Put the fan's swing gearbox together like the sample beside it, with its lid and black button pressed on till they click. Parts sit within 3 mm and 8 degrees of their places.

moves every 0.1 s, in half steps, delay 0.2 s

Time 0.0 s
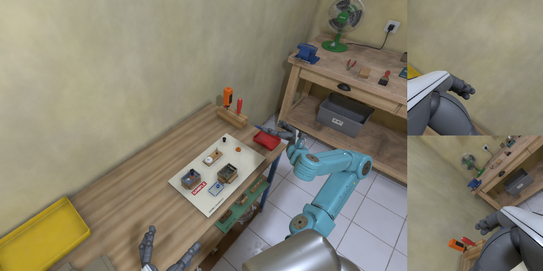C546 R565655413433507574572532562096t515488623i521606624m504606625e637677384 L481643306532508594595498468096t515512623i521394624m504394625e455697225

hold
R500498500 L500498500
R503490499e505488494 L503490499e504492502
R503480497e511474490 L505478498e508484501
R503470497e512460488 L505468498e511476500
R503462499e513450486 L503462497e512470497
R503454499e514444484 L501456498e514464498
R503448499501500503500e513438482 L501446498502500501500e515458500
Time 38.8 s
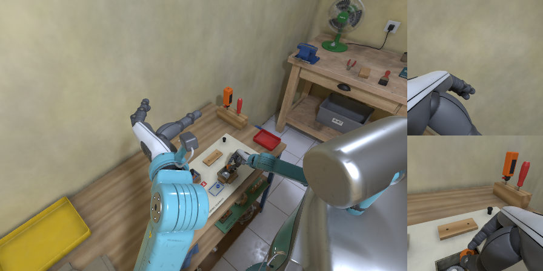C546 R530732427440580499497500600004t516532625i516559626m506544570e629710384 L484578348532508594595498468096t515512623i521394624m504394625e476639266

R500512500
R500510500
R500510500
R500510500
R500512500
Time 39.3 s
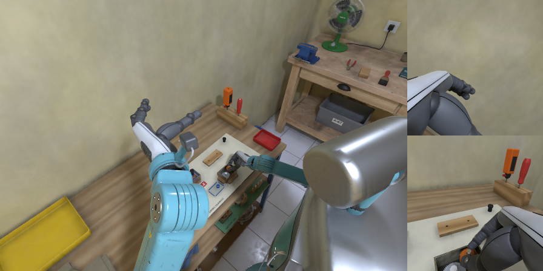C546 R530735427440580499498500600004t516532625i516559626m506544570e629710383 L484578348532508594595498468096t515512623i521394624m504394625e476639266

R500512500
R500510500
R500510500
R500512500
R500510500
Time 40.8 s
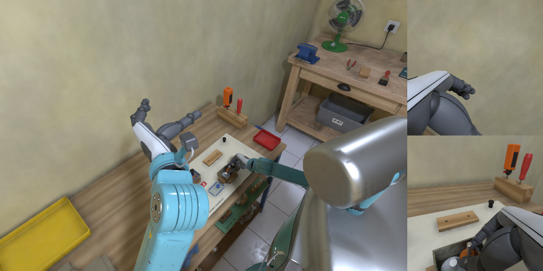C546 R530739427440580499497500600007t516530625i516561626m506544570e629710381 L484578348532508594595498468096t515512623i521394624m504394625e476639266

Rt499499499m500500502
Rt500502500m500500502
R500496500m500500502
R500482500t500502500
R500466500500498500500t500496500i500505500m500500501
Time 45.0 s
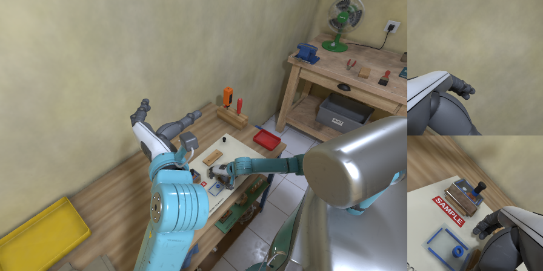C546 R516741409500600500424500566078t515500624i521592625m504594625e606705404 L484578348532508594595498468096t515512623i521394624m504394625e476639266

R493504490500502500500t500502500i500497500m500498500
R493504490t500503500m500499500
R493504492t500506500i500498500m500498500
R494506495t500499500i501500500m500499500
R494508493500502500500i500501500
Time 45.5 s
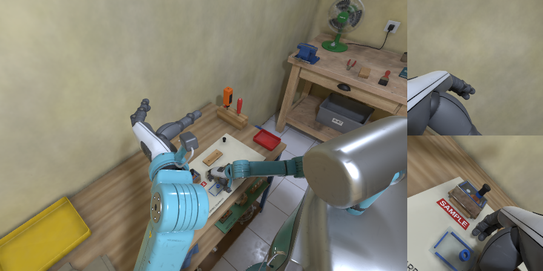C546 R514742406500600500425500566070t515505625i521589625m504590625e604706402 L484578348532508594595498468096t515512623i521394624m504394625e476639266

R494508493i500501500
R494508493
R497510497
R498510499
R498512499
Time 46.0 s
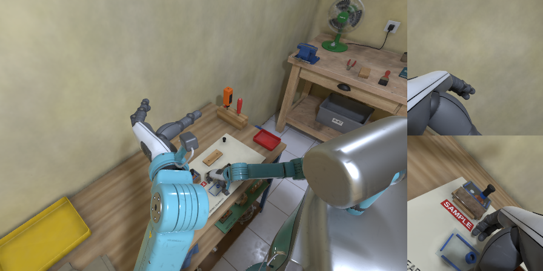C546 R512744404500600500426500567070t515504625i521589626m504589625e602706400 L484578348532508594595498468096t515512623i521394624m504394625e476639266

R498512499500502500500e499498502
R501508498
R500504500
R500504500
R500506500
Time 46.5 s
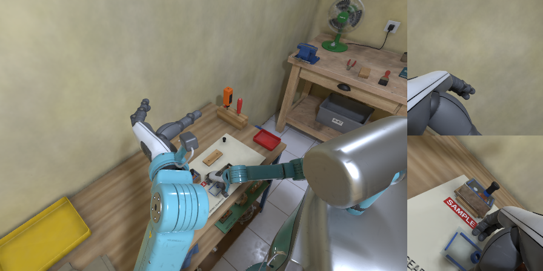C546 R512747404500600500426500568070t515504625i521589626m504589625e602706400 L484578348532508594595498468096t515512623i521394624m504394625e476639266

R500506500
R500500500
hold
Rm500501500
hold
hold
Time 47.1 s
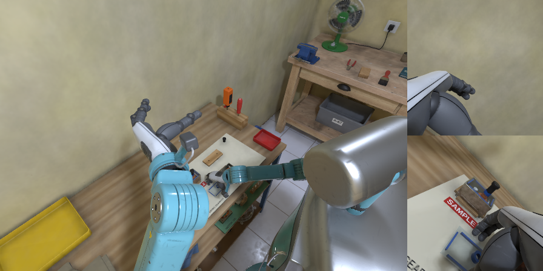C546 R512747404500600500427500568070t515504625i521589626m504589625e602706400 L484578348532508594595498468096t515512623i521394624m504394625e476639266

hold
Rm500499501
Rt500504500i500496500m500495500
hold
Rt500504500i500496500m500495500
Rt500504500i500496500m500495500
Ri500495500m500495500
Rt500504500m500495500
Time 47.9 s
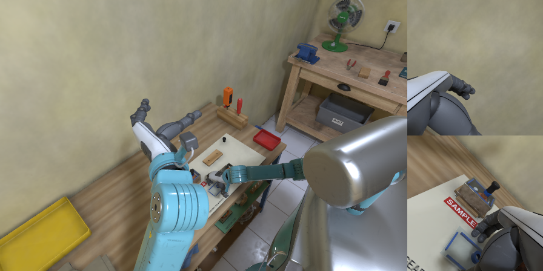C546 R512747404500600500427500568062t515508625i521585626m504585625e602706400 L484578348532508594595498468096t515512623i521394624m504394625e476639266

Rt500504500i500495500m500495500
Ri500495500m500495500
Rt500499500i500495500m500501500
Rt500503500i500499500m500499500
Rt500508499i500498499
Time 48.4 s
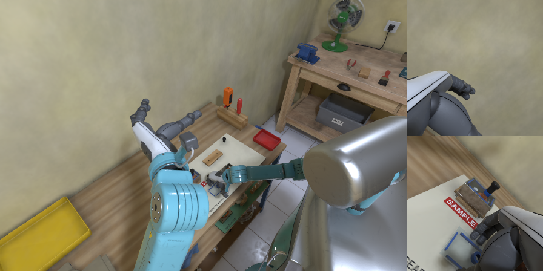C546 R512747404500600500427500568053t516511625i521579626m504579625e602706400 L484578348532508594595498468096t515512623i521394624m504394625e476639266

Rt500512499i500495499m500497499
Rm500496499
Rt500511499i500492499m500494499
hold
hold
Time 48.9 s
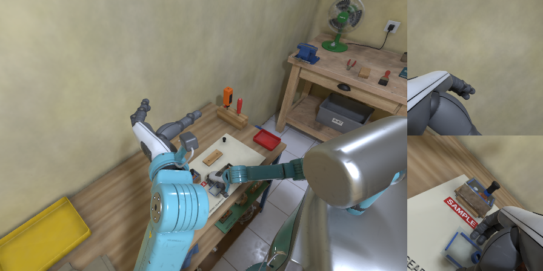C546 R512747404500600500427500568052t515512624i521579625m504579625e602706400 L484578348532508594595498468096t515512623i521394624m504394625e476639266

R500488500t501511499m500495499
R502470501
R502448501
R501430503
R503412503
R504400506
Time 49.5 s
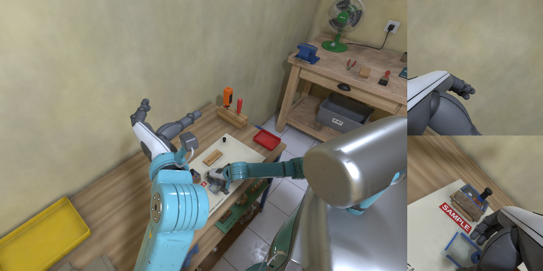C546 R512740404500600500427500568052t516512624i521578625m504579625e602706401 L484578348532508594595498468096t515512623i521394624m504394625e476639266

R508394512
R513396519e470474532
R525406533
R536424547
R546468563
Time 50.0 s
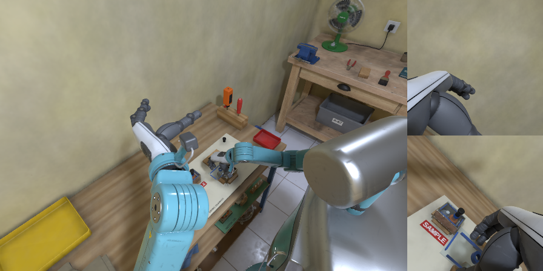C546 R515713408499600500426500568052t516512624i521578625m504579625e595701407 L484578348532508594595498468096t515512623i521394624m504394625e476639266

R550518569500502500500
R541564556
R526588534
R514586517
R507570510
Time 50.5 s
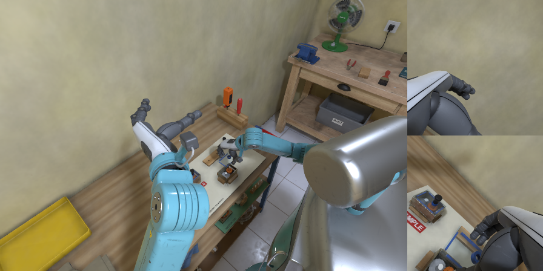C546 R525715422500600499427500568052t516512624i521578625m504579625e607698413 L484578348532508594595498468096t515512623i521394624m504394625e476639266

R503550503
R500534500
R500516500
hold
R500500500
